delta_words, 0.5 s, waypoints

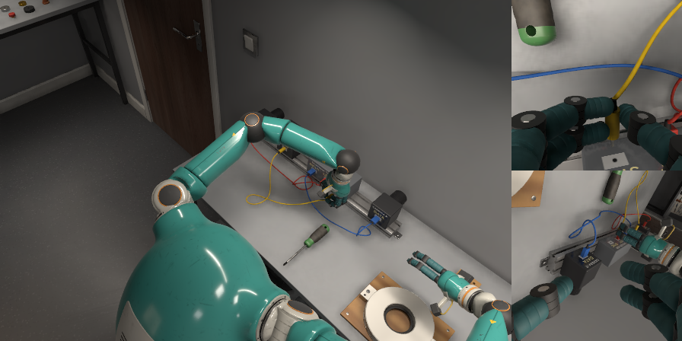R 437 980 536, -39 47 80, -65 -75 13, 40, tips 0 -29 145, 12 28 147, -12 28 147. L 252 1091 835, -4 99 17, -55 -16 82, 4, tips 0 26 148, 12 5 137, -12 3 137. Base. Camera 1165, 0 75 66, 100 0 0

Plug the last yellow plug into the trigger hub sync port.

R right 0 close 1t500500500i500500500m500500500 L right 6 down 5 away 3 ccw 4 close 4t500483495i500507495m500513491 B500500500
